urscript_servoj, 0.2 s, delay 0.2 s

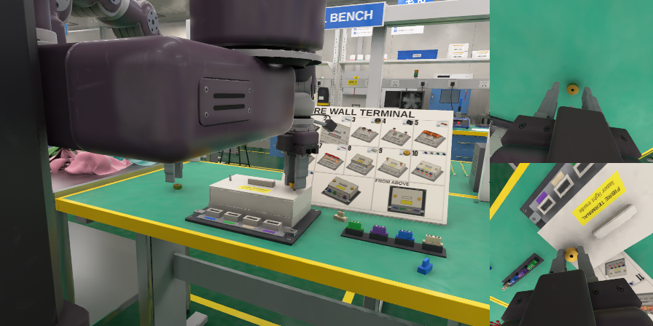R joints -13 63 0 94 0 23 -136, 490 -91 98, 0 0 -100, 51 86 0, 25. L joints 15 75 13 54 0 38 90, 553 325 42, 0 1 -100, 97 25 0, 46. Torso joints 802. Base. Camera -259 -345 308, 87 45 -21, 46 -89 2
servoj([-0.2260, 1.1018, 0.0004, 1.6323, -0.0073, 0.4036, -2.3790]) # right
rq_move(187) # right
servoj([0.2667, 1.3064, 0.2208, 0.9468, -0.0078, 0.6624, 1.5621]) # left
rq_move(131) # left
set_torso([0.802])
set_base([0.000, 0.000, 0.0000])

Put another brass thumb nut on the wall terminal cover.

servoj([-0.2267, 1.1253, 0.0036, 1.6122, -0.0068, 0.3977, -2.3785]) # right
rq_move(214) # right
servoj([0.2664, 1.3122, 0.2172, 0.9405, -0.0079, 0.6675, 1.5625]) # left
